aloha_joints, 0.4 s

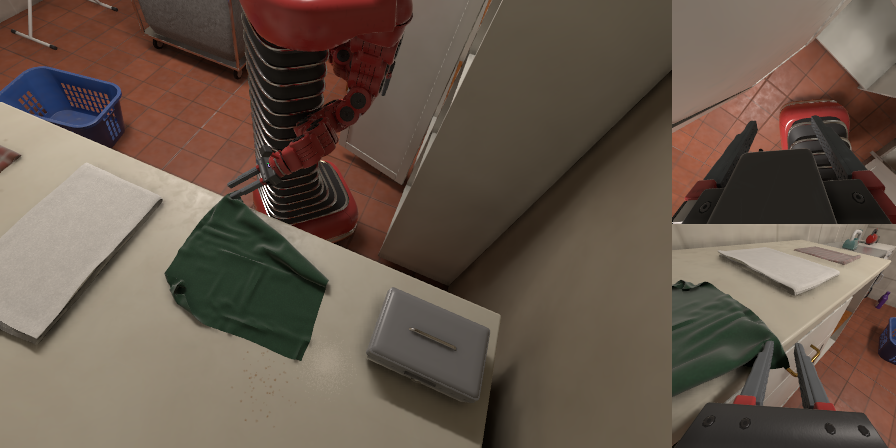R joints 132 7 25 34 3 -39 -127, -396 -396 921, -88 5 -47, 6 100 -1, 30. L joints -6 5 -33 36 -88 -39 -50, 407 169 697, 0 0 -100, 0 -100 0, 80. Torso joints 564. Camera -451 -1032 1750, 29 45 -84, 92 -38 12
[-0.111, 0.079, -0.582, 0.628, -1.531, -0.679, -0.870, 1.00, 2.310, 0.126, 0.431, 0.597, 0.045, -0.679, -2.222, 0.37, 0.564]

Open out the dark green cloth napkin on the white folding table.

[-0.111, 0.079, -0.582, 0.628, -1.531, -0.679, -0.870, 1.00, 2.256, 0.152, 0.443, 0.603, 0.095, -0.683, -2.278, 0.30, 0.564]
